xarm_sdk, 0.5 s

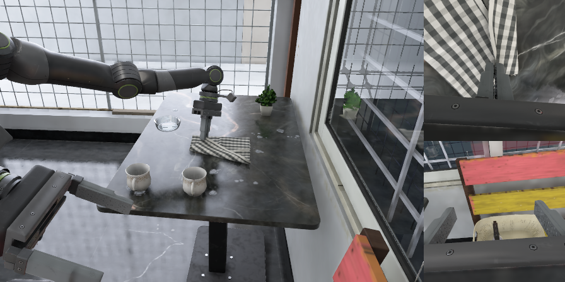R 548 -270 990, 93 0 -38, 0 -100 0, 110. L 600 485 740, -10 -37 -92, -52 -77 37, 2. Camera 689 -575 1288, -5 88 -47, 100 6 1
right.set_servo_cartesian([547.8, -270.4, 989.5, -179.3, -67.7, -0.8])
right.set_gripper_position(850)
left.set_servo_cartesian([600.3, 485.1, 739.7, 158.3, -7.0, -31.5])
left.set_gripper_position(17)

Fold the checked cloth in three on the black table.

right.set_servo_cartesian([547.5, -270.0, 989.8, -179.3, -67.7, -0.7])
left.set_servo_cartesian([577.9, 507.6, 759.5, 154.6, -4.8, -20.1])
left.set_gripper_position(42)
